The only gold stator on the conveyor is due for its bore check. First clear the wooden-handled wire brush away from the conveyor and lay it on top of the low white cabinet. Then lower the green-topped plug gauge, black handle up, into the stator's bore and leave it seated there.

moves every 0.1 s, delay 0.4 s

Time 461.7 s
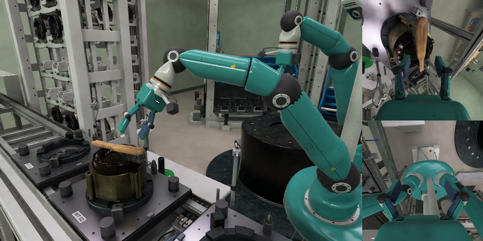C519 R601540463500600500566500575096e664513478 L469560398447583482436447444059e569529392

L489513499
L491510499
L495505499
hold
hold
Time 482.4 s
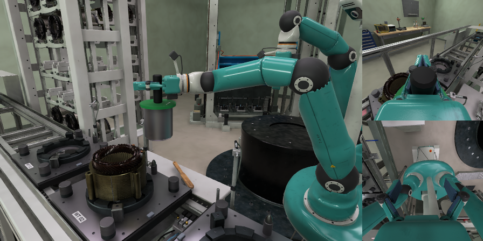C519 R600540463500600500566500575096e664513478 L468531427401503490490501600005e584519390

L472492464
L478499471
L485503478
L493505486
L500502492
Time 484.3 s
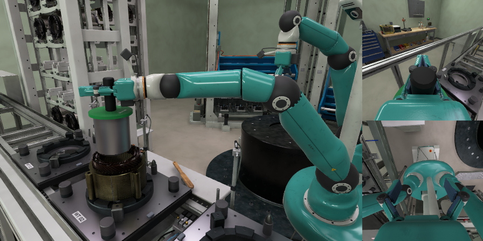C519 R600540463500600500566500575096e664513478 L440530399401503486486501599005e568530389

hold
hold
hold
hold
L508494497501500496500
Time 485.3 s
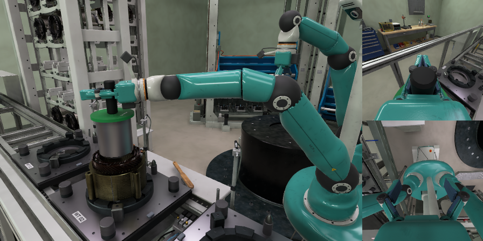C519 R600540463500600500566500575096e664513478 L441532399401506486486501599005e568529389

L508499497
L508499497
L507500497
L507499497
L507499498
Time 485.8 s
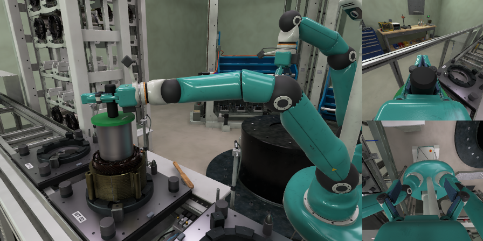C519 R600540463500600500566500575096e664513478 L441535399401506486486501599005e569529389

L508499498
L507499497
L507499497
L507499497
L507499497
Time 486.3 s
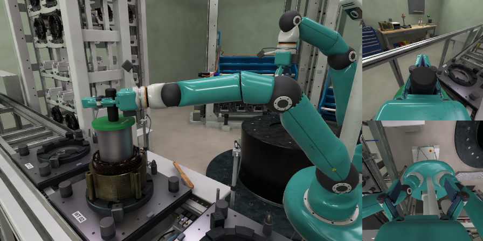C519 R600540463500600500566500575096e664513478 L441538399401506486486501599005e568529388

L507497497
hold
hold
hold
hold
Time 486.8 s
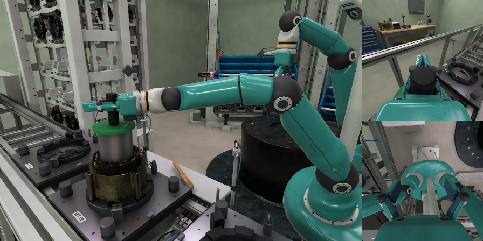C519 R600540463500600500566500575096e664513478 L441541399401506486486501599005e568530388

L506498497
L506502498
L506507498
L506509498
L505512498
L505514499
L505513499
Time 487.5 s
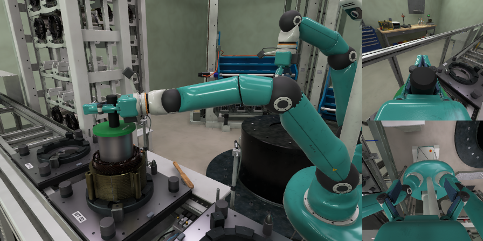C519 R600540463500600500566500575096e664513478 L441543399401506486486501599005e568530388

L506510499
L506509499
L505510499
L505510499
L506508499
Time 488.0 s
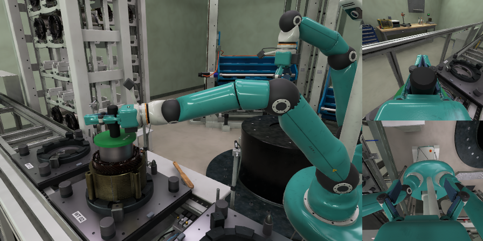C519 R600540462500600500566500575096e664513478 L441551399401506486486500599005e567531388

L506507499
L506505500
L506502500
L506500500
L506501500
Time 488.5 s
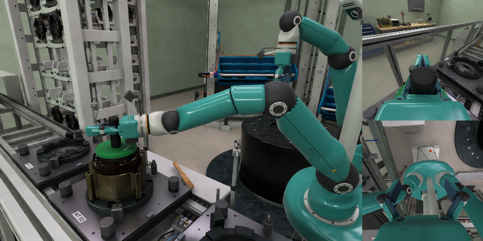C519 R600540462500600500566500575096e664513478 L441559398401506487487500599005e565533387

hold
hold
L503493500501500496500
hold
hold
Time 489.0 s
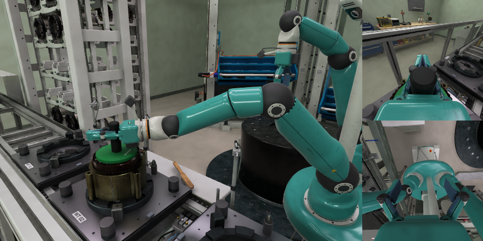C519 R600540463500600500566500575096e664513478 L441562398401506486486500599005e564534387

hold
L503493501500500496500
hold
hold
hold
hold
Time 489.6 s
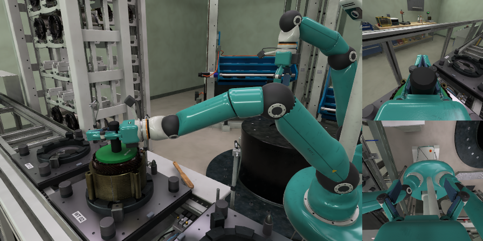C519 R600540462500600500566500575096e664513478 L441562399401506487487500599005e564534387

L503497500500500500540
L503497500500500500540
L503500500500499497540
L501505500500500496537
L499505500
L500502500500500499500
hold
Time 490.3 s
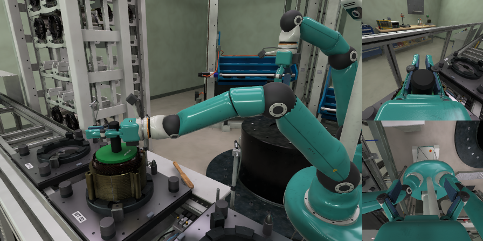C519 R601539463500600500566500575096e664513478 L442560399401504487487500599021e564533387

hold
L505501500500499500515
L514501501500499501500
L524495502
L532488504
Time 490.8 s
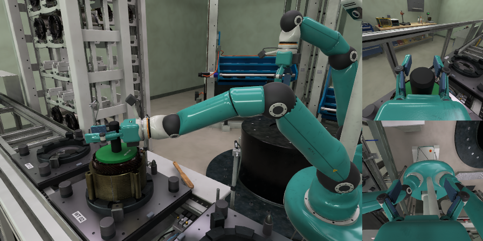C519 R601540463500600500566500575096e664513478 L441561399401506487487500599052e564534387

L539483505
L543480506
L545478507
L546477507
L543478506
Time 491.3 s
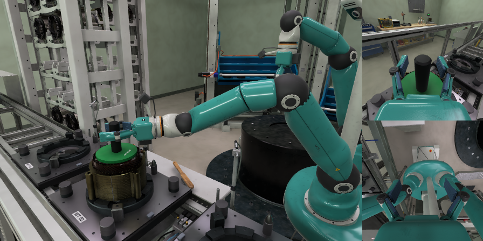C519 R601540463500600500566500575096e664513478 L453559400401505486486500599067e570528386

L538480505
L529484504
L520489503
L512493502
hold
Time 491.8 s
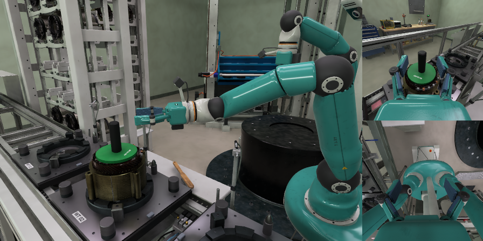C519 R601540463500600500566500575096e664513478 L476548403401505486486500599067e590517380

hold
hold
hold
hold
L499500500
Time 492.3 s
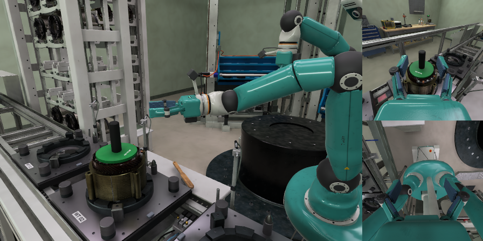C519 R601540463500600500566500575096e664513478 L484544404401505486486500599067e599515377

L498500501
hold
hold
hold
hold
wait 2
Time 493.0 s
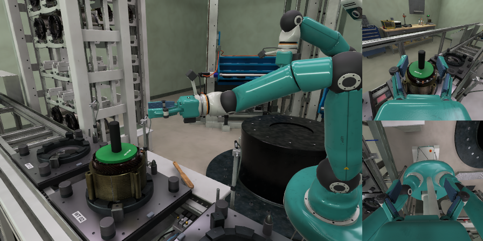C519 R601540463500600500566500575096e664513478 L483545405401505486486500599067e598515377

hold
hold
hold
hold
hold
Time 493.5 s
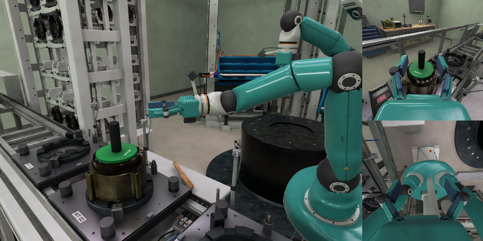C519 R601540463500600500566500575096e664513478 L484545405401505486486500599067e598515377

hold
hold
hold
hold
hold
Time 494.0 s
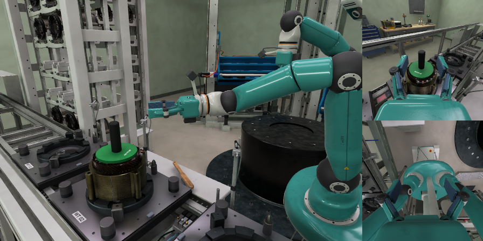C519 R601539463500600500566500575096e664513478 L484545405401505486486500599067e598515377

done
